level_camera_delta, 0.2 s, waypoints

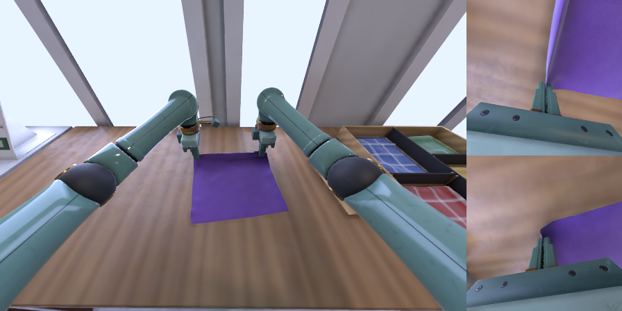R 111 405 466, 0 100 6, 6 6 -100, 2. L -141 403 446, 0 100 6, 7 6 -100, 2. Base. Head 0 42. Camera 449, 0 67 74, 100 0 0

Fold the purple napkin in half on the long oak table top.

R501485493504500501498 L502486493504499501498 B500500500 E501500
